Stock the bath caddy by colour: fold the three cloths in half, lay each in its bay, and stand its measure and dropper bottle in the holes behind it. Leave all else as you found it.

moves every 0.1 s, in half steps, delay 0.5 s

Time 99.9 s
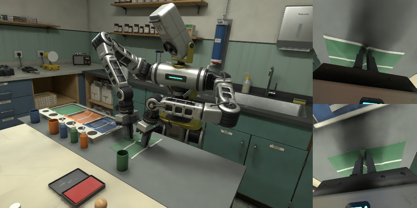C518 R476614460514599490558500582008e434507502 L494614448486598510442500419008e572562428

hold
R497506499500500500504
L502506499502500499503
R498506501502500499495 L502506499502500499495
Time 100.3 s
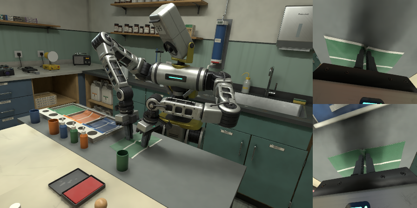C518 R476614460514598490558500582008e434507502 L494614448485598510442500419021e572562428

hold
hold
hold
hold
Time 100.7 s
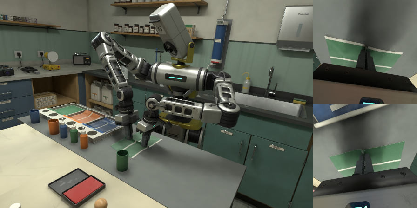C518 R475614460514598490558500582004e434507502 L494614448486598510442500419004e572562428

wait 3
R500502500 L500502500
R500496500501500502500 L500498500
R500486500 L502486499
R501474502 L502472499
R501464502 L500462500
R501460502 L500460500
